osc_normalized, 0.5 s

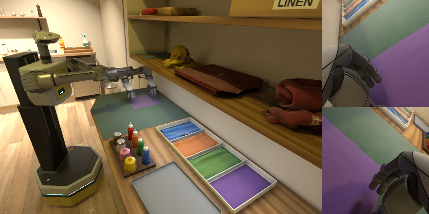R 581 218 38, 0 0 -100, 58 -82 0, 39, tips 14 23 134, 26 78 135, 7 79 135, -11 43 71. L 754 306 39, 2 -2 -100, -52 85 -2, 39, tips 14 -23 134, 25 -78 136, 7 -79 135, -11 -44 71. Base. Camera 861 -1202 699, -1 89 -46, 100 2 2

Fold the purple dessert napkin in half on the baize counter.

[0.008, -0.018, -0.088, 0.000, 0.000, 0.000, 0.23, 0.000, 0.000, 0.000, 0.000, 0.000, 0.000, 0.000, 0.000, 0.000, 0.000, 0.000, 0.000, -0.006, -0.005, -0.106, 0.011, 0.017, -0.014, 0.23, 0.000, 0.000, 0.000, 0.000, 0.000, 0.000, 0.000, 0.000, 0.000, 0.000, 0.000, 0.000, 0.000, 0.000, 0.000]
